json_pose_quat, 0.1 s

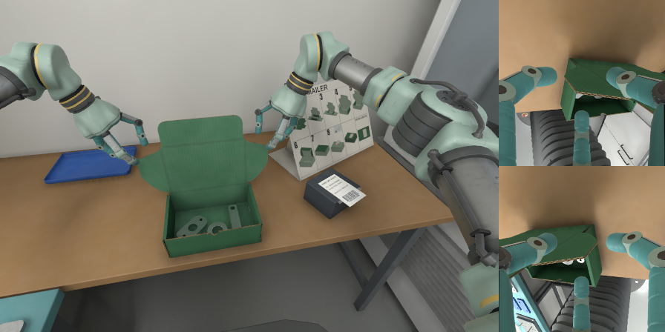R 659 -164 216, 7 37 -93, -65 -69 -33, 58, tips 0 -37 146, 32 18 147, -32 18 146. L 648 198 216, 10 -37 -93, 69 -64 33, 58, tips 0 37 147, 32 -19 147, -32 -18 147. Base. Camera 113 -14 566, 77 -13 -63, -17 -99 0
{"right": {"position": [0.659, -0.164, 0.216], "rotation": [0.191, -0.918, 0.347, 0.032], "gripper": 0.058, "thumb": [0.000, -0.037, 0.146], "index": [0.032, 0.018, 0.147], "middle": [-0.032, 0.018, 0.146]}, "left": {"position": [0.648, 0.198, 0.216], "rotation": [0.192, 0.905, 0.378, -0.026], "gripper": 0.058, "thumb": [0.000, 0.037, 0.147], "index": [0.032, -0.019, 0.147], "middle": [-0.032, -0.018, 0.147]}, "base": [0.000, 0.000, 0.000]}

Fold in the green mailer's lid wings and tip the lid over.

{"right": {"position": [0.654, -0.126, 0.203], "rotation": [0.196, -0.917, 0.347, 0.021]}, "left": {"position": [0.646, 0.160, 0.203], "rotation": [0.198, 0.904, 0.380, -0.014]}, "base": [0.000, 0.000, 0.001]}
